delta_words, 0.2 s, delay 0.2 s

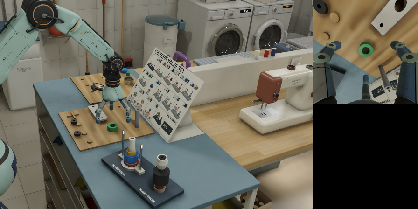R -136 824 1381, 0 100 0, 77 0 64, 129, tips 0 -72 147, 63 36 147, -62 36 147. Base. Camera 902, 3 48 88, 100 -6 0

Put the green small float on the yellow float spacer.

R down 10 close 27t500509500i485492500m516491499 B500500500
